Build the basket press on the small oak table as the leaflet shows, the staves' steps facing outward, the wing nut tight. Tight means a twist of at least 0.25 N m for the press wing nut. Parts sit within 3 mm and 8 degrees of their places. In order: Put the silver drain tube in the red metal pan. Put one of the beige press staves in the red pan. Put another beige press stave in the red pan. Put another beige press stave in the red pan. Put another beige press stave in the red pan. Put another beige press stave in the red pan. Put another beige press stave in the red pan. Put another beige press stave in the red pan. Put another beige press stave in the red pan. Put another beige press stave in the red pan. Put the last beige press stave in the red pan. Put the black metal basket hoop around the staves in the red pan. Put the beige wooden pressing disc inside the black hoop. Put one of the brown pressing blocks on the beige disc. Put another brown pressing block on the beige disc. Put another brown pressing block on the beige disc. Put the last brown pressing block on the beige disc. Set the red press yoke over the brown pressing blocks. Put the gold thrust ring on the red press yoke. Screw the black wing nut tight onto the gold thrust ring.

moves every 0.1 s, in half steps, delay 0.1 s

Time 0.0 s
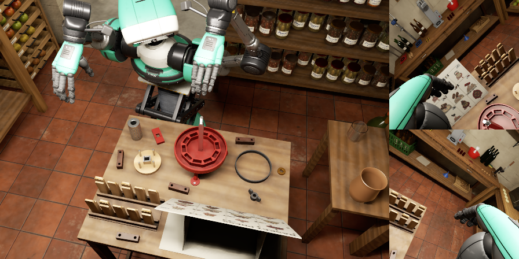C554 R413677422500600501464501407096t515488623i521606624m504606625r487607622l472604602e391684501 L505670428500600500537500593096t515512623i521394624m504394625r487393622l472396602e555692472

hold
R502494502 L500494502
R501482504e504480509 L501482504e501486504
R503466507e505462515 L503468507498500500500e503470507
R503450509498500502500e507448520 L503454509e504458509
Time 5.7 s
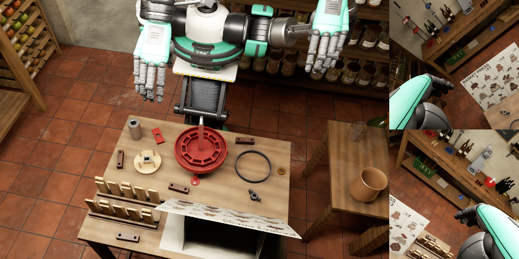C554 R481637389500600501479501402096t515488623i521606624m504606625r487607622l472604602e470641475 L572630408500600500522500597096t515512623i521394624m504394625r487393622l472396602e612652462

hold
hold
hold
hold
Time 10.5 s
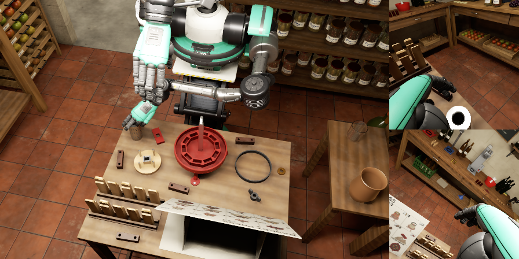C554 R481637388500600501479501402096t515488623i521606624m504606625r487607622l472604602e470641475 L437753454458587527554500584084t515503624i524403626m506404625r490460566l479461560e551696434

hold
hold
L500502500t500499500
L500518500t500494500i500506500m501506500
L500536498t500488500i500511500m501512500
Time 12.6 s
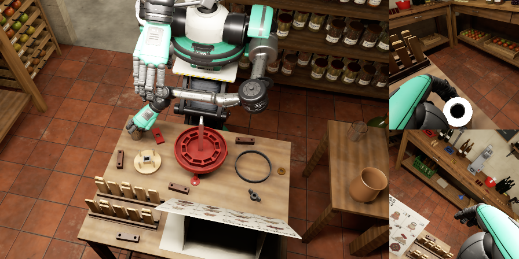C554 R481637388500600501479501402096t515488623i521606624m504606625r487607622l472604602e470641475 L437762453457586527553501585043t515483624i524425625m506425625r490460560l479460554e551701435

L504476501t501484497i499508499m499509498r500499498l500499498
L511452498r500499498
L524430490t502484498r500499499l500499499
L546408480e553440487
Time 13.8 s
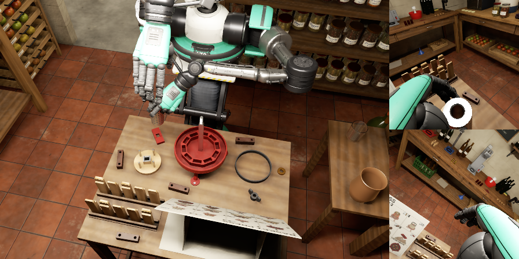C554 R481637388500600501479501402096t515488623i521606624m504606625r487607622l472604602e470641475 L467718441458587526553500585043t515483624i524425626m506425626r490457556l478458551e586675437

L586400463e584482544
L586404461e575490544
L589408459e567496545
L595426456e567506545
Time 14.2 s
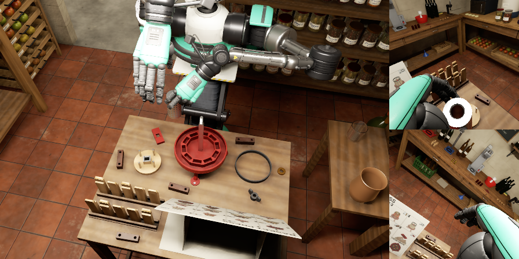C554 R481637388500600501479501402096t515488623i521606624m504606625r487607622l472604602e470641475 L485698433458587526553500585043t515483624i524425626m506425626r490457556l478458551e603671446

L597448457e561516546
L580478464e548520537
L554500473
L525506486
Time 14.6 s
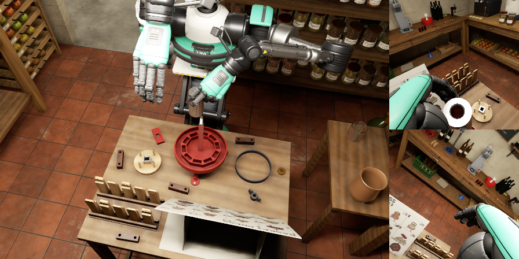C554 R481637388500600501479501402096t515488623i521606624m504606625r487607622l472604602e470641475 L503687425458587526554500584043t515483624i524425626m506425626r490457556l478458551e616674454

hold
hold
L500498500
hold
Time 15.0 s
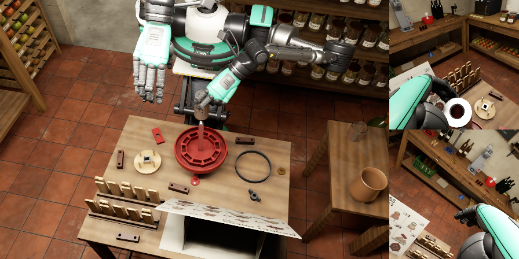C554 R481637388500600501479501402096t515488623i521606624m504606625r487607622l472604602e470641475 L506688423458587527554500584043t515483624i524425626m505425626r490457556l478458551e618675456

L500500498498500498500
L498504498496500497500
L494506499495500495500
L496506501t500484497m501509497
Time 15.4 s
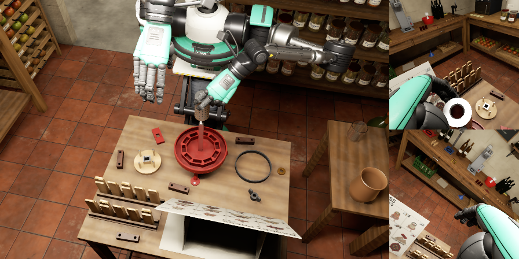C554 R481637388500600501479501402096t515488623i521606624m504606625r487607622l472604602e470641475 L506689423459588526554501584043t515483624i524425626m505425626r490457556l478458551e617675456

L498506502496500497500
L500510500
L500510500
L500510500
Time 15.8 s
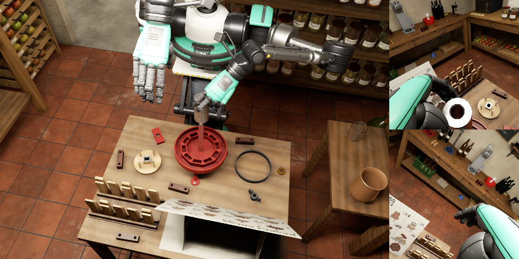C554 R481637388500600501479501402096t515488623i521606624m504606625r487607622l472604602e470641475 L506691423461589523554501584043t514483624i524425626m506425625r490457556l478458551e617675455

L500508502t502483497
L500508502
L500508502
L502510500
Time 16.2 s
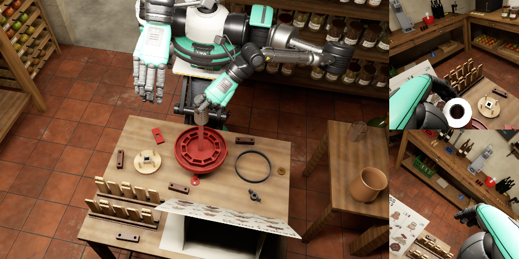C554 R481637388500600501479501402096t515488623i521606624m504606625r487607622l472604602e470641475 L506694423461589524554501584043t514483624i524425626m506425625r490457556l478458551e617676455

L502508500
L500508500
L500510502
L500510502
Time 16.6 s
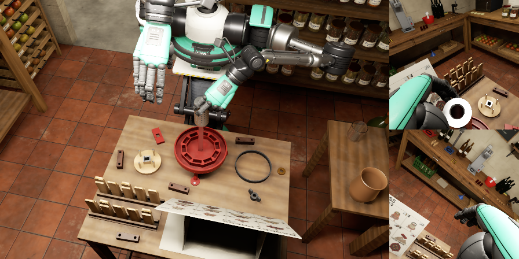C554 R481637388500600501479501402096t515488623i521606624m504606625r487607622l472604602e470641475 L506696423461589523554501584043t514483624i524425626m506425625r490457556l478458551e618677456

L500508500
L500508500
L500510500t503483497
L500510500
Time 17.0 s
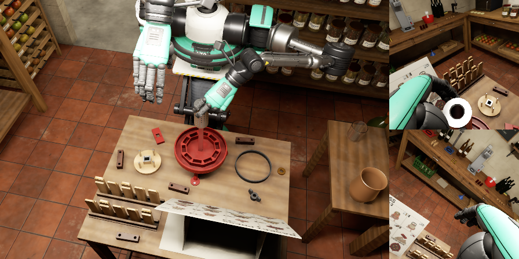C554 R481637388500600501479501402096t515488623i521606624m504606625r487607622l472604602e470641475 L506698423461589523554501584043t514483624i524425626m506425625r490457556l478458551e618678456

L502508500
L502508502
L500508502
L500508502
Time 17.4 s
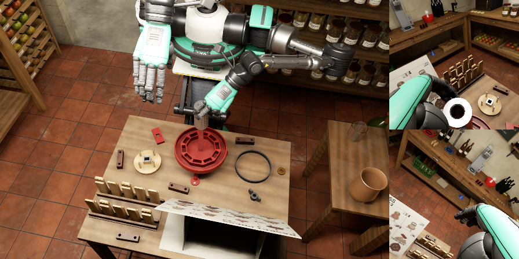C554 R481637388500600501479501402096t515488623i521606624m504606625r487607622l472604602e470641475 L506701422461589523554501584043t516483624i524425626m506426625r490457556l478458551e619679456

L500504500t501482497i498509499m500509498
hold
hold
hold
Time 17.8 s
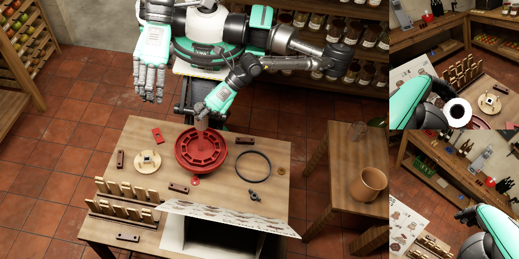C554 R481637388500600501479501402096t515488623i521606624m504606625r487607622l472604602e470641475 L506702422461589524554501584043t516483624i523425626m506426625r490457556l478458551e619679456

L500516502t501484497i499508498m500508498
L500538502
L502554502t501485498i499507498e507512505
L502558500t501484498e507512505
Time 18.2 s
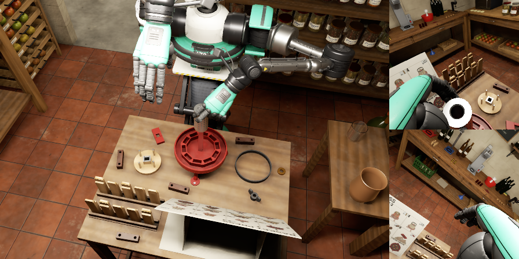C554 R481637388500600501479501402096t515488623i521606624m504606625r487607622l472604602e470641475 L506706423461589523554501584043t515484624i523426626m506426626r490457556l478458551e619681456

L500560500t501482497i499508499e506516503
L500560502t502481496m500509497e504518501
L500560502
L500560502t502482497
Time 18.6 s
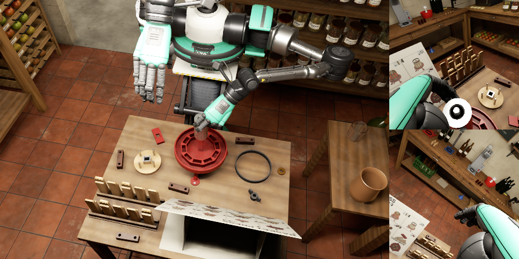C554 R481637388500600501479501402096t515488623i521606624m504606625r487607622l472604602e470641475 L506719422461589524554501584043t515484625i523426626m506426625r490457556l478458551e620684457

L500560500
L500560500
L500560502
L500556502
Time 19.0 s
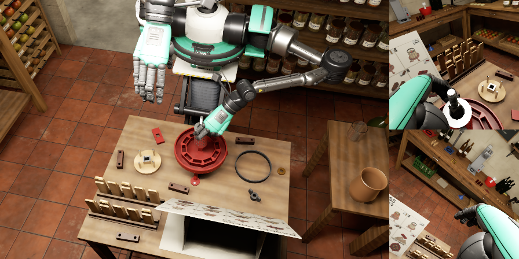C554 R481637388500600501479501402096t515488623i521606624m504606625r487607622l472604602e470641475 L506732422461589524554501584043t515484624i523426626m506426625r490457556l478458551e620688457

L502544502502500500500
L502530502t501483497m500508498
L500516500
L500510500
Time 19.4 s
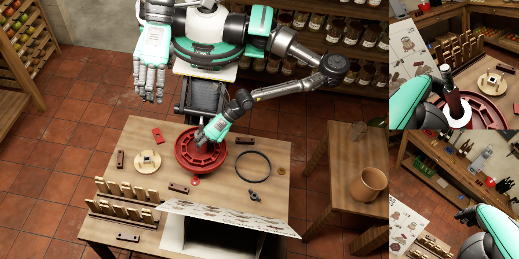C554 R481637388500600501479501402096t515488623i521606624m504606625r487607622l472604602e470641475 L506742423461589524554501584043t515484624i523426626m506426625r490457556l478458551e620692457

L500506502
hold
hold
L500500500
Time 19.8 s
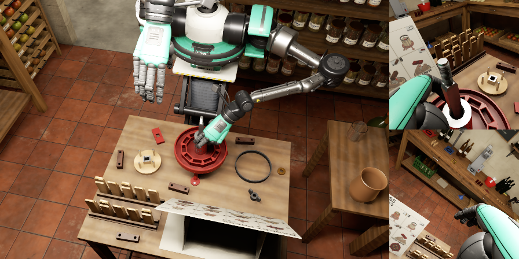C554 R481637388500600501479501402096t515488623i521606624m504606625r487607622l472604602e470641475 L506744423461589524554501584043t515484624i523426626m506426625r490457556l478458551e620692456

L500502500t501487498i500506499m500506499
L500500500t500496500i500502500m500502500
Lt500501500i500499500m500499500
Lt500501500i499498500m500499500
L500498500t500501500i499498500m500498500
L507484497t500502500i500498500m500498500e504488503
L512470488498498500500t500505500i500494500m500494500r500501501l500501501
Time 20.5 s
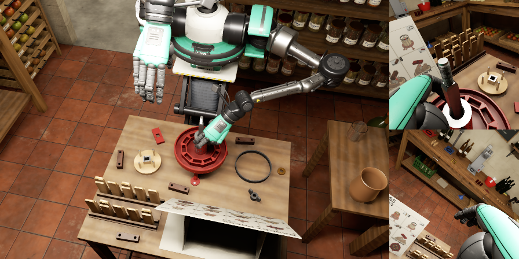C554 R481637388500600501479501402096t515488623i521606624m504606625r487607622l472604602e470641475 L506744423461589524554501584047t515486625i523424626m506424626r490457556l478458551e620692457

L517458464496496497500t500510500i501489500m500489500r500501502l500500503
L513454439497492493500t500510500i501488500m500488500r500502506l501502505
L483470416496486491500t500506500r500501504l500501503
L447494401494484489500r500502504l501502505e425486431
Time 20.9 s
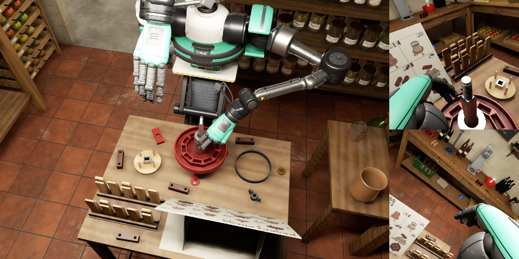C554 R481637388500600501479501402096t515488623i521606624m504606625r487607622l472604602e470641475 L509736416462590522551501586066t515494625i523413626m507414626r490458558l478459554e620689457

L413512407494482487500r500502503e395488418
L394516422494482487500r500502503e378492423
L384518436494482489500r500500502l500500502e368496433
L381518442492482488500r500500502e359498446
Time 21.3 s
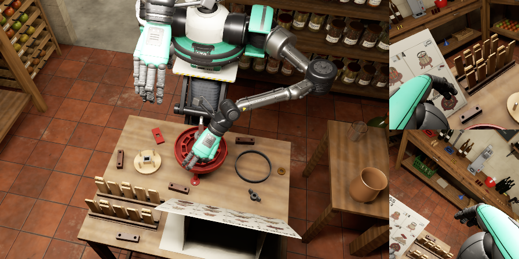C554 R481637388500600501479501402096t515488623i521606624m504606625r487607622l472604602e470641475 L494737397468593515541499591072t515497625i524410626m507410626r490461563l479461558e601687441

L378520443492484488500r500499501e351502461
L378522445494484489500r500499501e345508478
L382524446494484489500r500499501e345512494
L389526451494486491500e350516511
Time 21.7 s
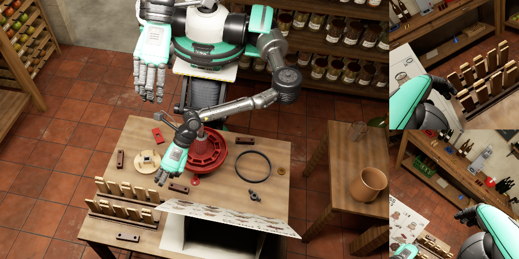C554 R481637388500600501479501402096t515488623i521606624m504606625r487607622l472604602e470641475 L469741384474596509530499595072t515496625i524410626m507410626r490460565l478461560e571687433

L417526465495488493500
L445520476497490495500
L474512487
hold
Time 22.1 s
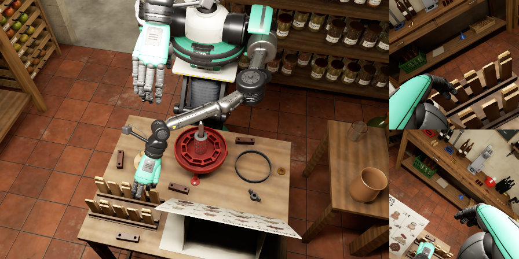C554 R481637388500600501479501402096t515488623i521606624m504606625r487607622l472604602e470641475 L452746376479598506522499597072t515496625i524410626m507410626r490460566l478461560e545690436

hold
hold
L500502502498500500500t500498500i500501500m500503500
L500504502498500502500t500493500i500506500m500508500
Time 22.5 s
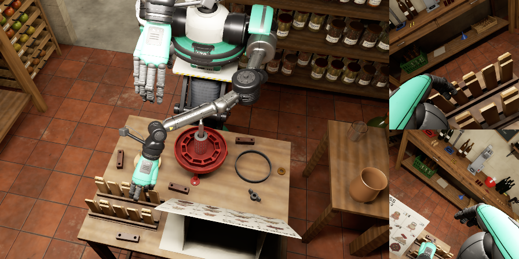C554 R481637388500600501479501402096t515488623i521606624m504606625r487607622l472604602e470641475 L451747376479598505521500598072t515496625i524410626m507410626r490460566l478461560e543691436

L500504502t500489500i500510500m500512500
L500504502t500489500i500510500m500512500
L500502502t500490500i500510500m500513500
Lt500491500i500512500m500512500
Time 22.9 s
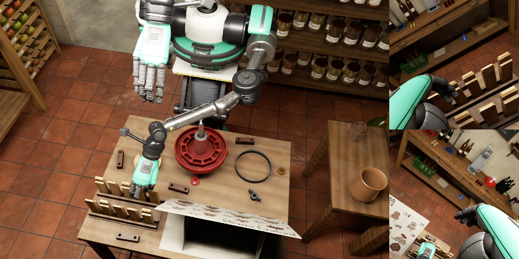C554 R481637388500600501479501402096t515488623i521606624m504606625r487607622l472604602e470641475 L451748376479598504521501598052t515487625i524419626m507421626r490460566l478461560e543691436

Lt500491500i500512500m500506500
Lt500492500i500507500m500504500
Lt500496500i500504500
L500500500t500496500i500504500m500504500
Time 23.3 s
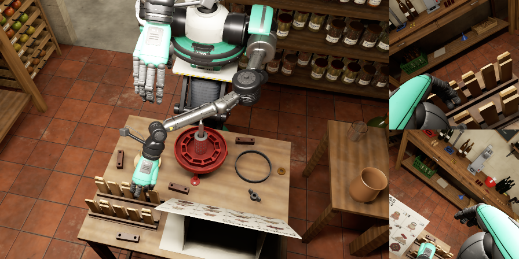C554 R481637388500600501479501402096t515488623i521606624m504606625r487607622l472604602e470641475 L451748376479598504521501598030t515476625i524432626m507432626r490460566l478461560e543691436

L500510500t500495500i500507500m500506500
L500520502t500494500i500507500m500506500
L500526502t500494499i500507499m500506499
L500522502t500494499i500507499m500506499
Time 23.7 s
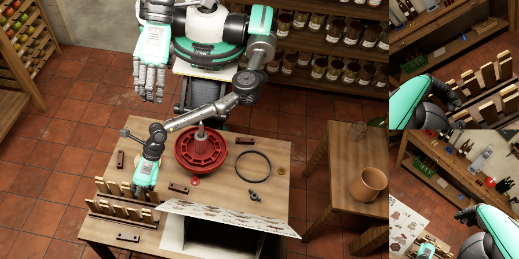C554 R481637388500600501479501402096t515488623i521606624m504606625r487607622l472604602e470641475 L451750376479598504521501598018t515471625i524438626m506438626r490460566l478461560e543692436

L502514500t500495500i500507500m500506500
Li500505500m500505500
Lt500497500i500506500m500505500
Lt500499499i499503499m500501499
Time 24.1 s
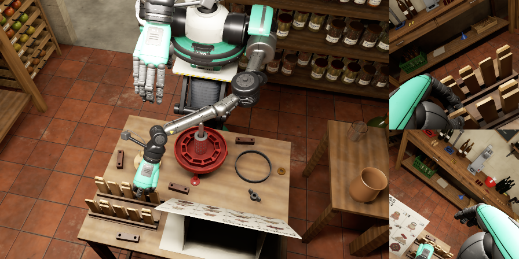C554 R481637388500600501479501402096t515488623i521606624m504606625r487607622l472604602e470641475 L451753376479598504521501598006t515466625i524445626m507444626r490460566l478461560e543694436

Lt500492497i499504498m500502498r500500499l501500499
Lt501486495i498506497m499504497r500500497l501500497
Lt502483494i498507497m499506497
Lt502484495i498508497r500500497
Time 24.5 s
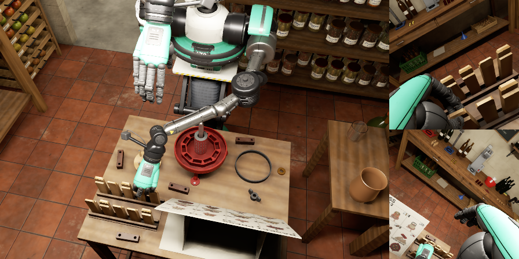C554 R481637388500600501479501402096t515488623i521606624m504606625r487607622l472604602e470641475 L451753376479598504521501598004t515465624i524447626m507445625r491460565l479461559e543694436

Lt502485495r500500497l501500497
hold
Lr499500497
Lr499500497l500500498
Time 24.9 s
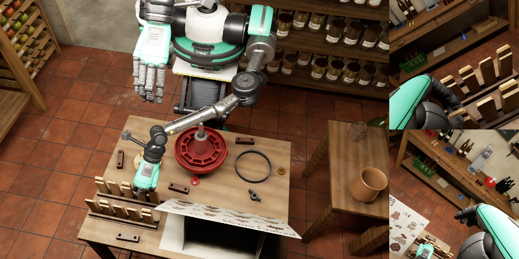C554 R481637388500600501479501402096t515488623i521606624m504606625r487607622l472604602e470641475 L451753376479598504521501598003t515464624i524447626m506445625r491460561l480461555e543694436

L500496500
L498484502500500498500
L498470502r500499498l500499498
L498456502
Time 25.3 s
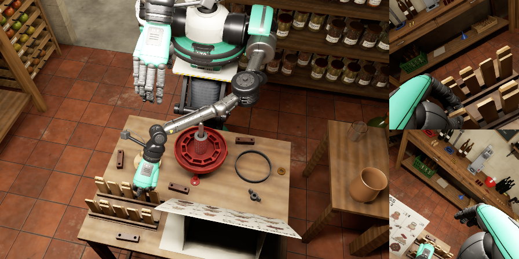C554 R481637388500600501479501402096t515488623i521606624m504606625r487607622l472604602e470641475 L450751376479598504521500598003t515464624i524447626m506445625r490460558l479461553e543694436

L503446505502502500500
L520444526502508500500e543464487
L540446548500514500500r500498499l500499499e577458481
L568452559500516500500e607462481
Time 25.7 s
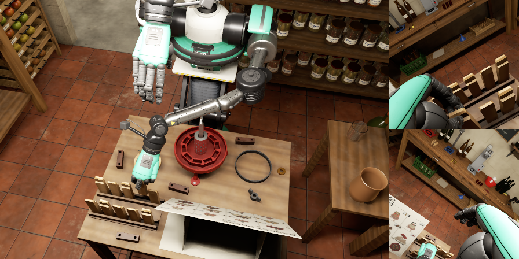C554 R481637388500600501479501402096t515488623i521606624m504606625r487607622l472604602e470641475 L453741380479598505525500597003t515464624i524447626m506445625r490459557l479460552e547689435

L591456557502518500500e622472490
L607460550502520498500e630478499
L612462543502522498500e628484511
L613468541502524500500e626490523
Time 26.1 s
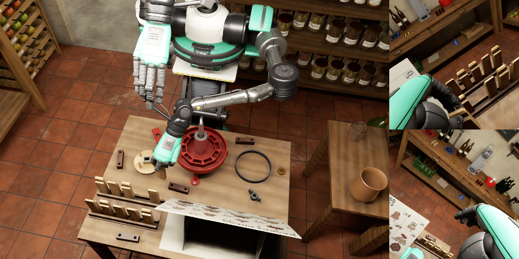C554 R481637388500600501479501402096t515488623i521606624m504606625r487607622l472604602e470641475 L472732391480598507537501593003t515464624i524447626m506445625r490458556l478459551e571682433

L613472541502524500500
L614476545502524498500
L611480551502524498500
L607486558502524498500
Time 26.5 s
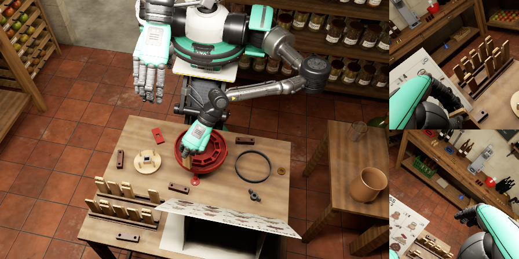C554 R481637388500600501479501402096t515488623i521606624m504606625r487607622l472604602e470641475 L495726399482598510552501585003t515464624i524447626m506445625r490458556l478459551e596681440

L604492564502522498500
L594496576502524498500
L579502590502524498500
L547506598502522500500e559506566
